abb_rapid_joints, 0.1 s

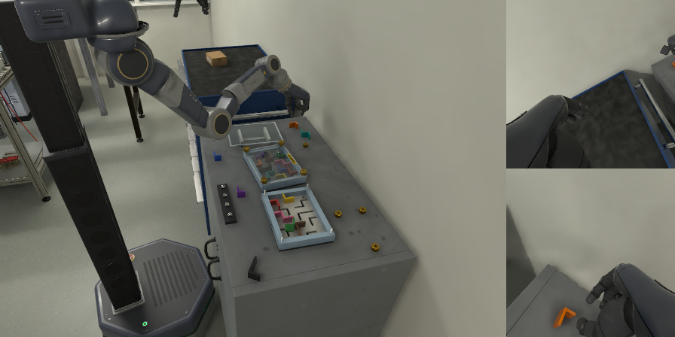R joints -11 45 -19 59 -12 -70 40, 665 -54 70, 7 -1 -100, 98 -20 7, 11, tips 15 28 125, 15 65 125, 6 44 74, -10 40 66, -21 39 59. L joints 80 94 -46 114 90 -98 34, 399 312 382, 0 0 -100, -100 0 0, 96, tips 15 12 123, 21 -106 124, 4 -106 125, -13 -107 122, -28 -104 102. Torso joints 690. Base. Camera 17 -979 643, 36 72 -60, 90 -45 0
T_ROB_R: MoveAbsJ [-10.5,45.1,-18.6,59.3,-12.2,-69.8,40.4], vmax, fine, tool0;
T_ROB_R: g_MoveTo 11.4;
T_ROB_R: Set_thumb [15.2,28.1,124.8];
T_ROB_R: Set_index [15.3,65.5,124.9];
T_ROB_R: Set_middle [6.1,43.6,74.1];
T_ROB_R: Set_ring [-10.2,40.3,65.7];
T_ROB_R: Set_little [-21.3,39.5,59.4];
T_ROB_L: MoveAbsJ [79.5,93.6,-46.1,113.8,89.9,-98.3,34.1], vmax, fine, tool0;
T_ROB_L: g_MoveTo 96.0;
T_ROB_L: Set_thumb [15.0,12.0,123.1];
T_ROB_L: Set_index [21.1,-105.7,124.2];
T_ROB_L: Set_middle [4.0,-106.2,125.3];
T_ROB_L: Set_ring [-12.5,-106.9,121.5];
T_ROB_L: Set_little [-28.2,-104.4,102.2];
Set_torso [689.9];
Set_base [0.0,0.0,0.0];

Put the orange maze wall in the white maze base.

T_ROB_R: MoveAbsJ [-11.7,45.4,-18.9,54.4,-13.5,-65.6,43.1], vmax, fine, tool0;
T_ROB_R: g_MoveTo 11.2;
T_ROB_R: Set_thumb [15.3,28.1,124.8];
T_ROB_R: Set_index [15.2,65.1,124.8];
T_ROB_R: Set_middle [5.8,43.7,74.2];
T_ROB_R: Set_ring [-10.2,40.2,65.2];
T_ROB_R: Set_little [-21.1,39.4,59.1];
T_ROB_L: MoveAbsJ [79.5,93.7,-46.0,113.9,90.0,-98.4,34.2], vmax, fine, tool0;
Set_base [-0.2,0.1,0.0];
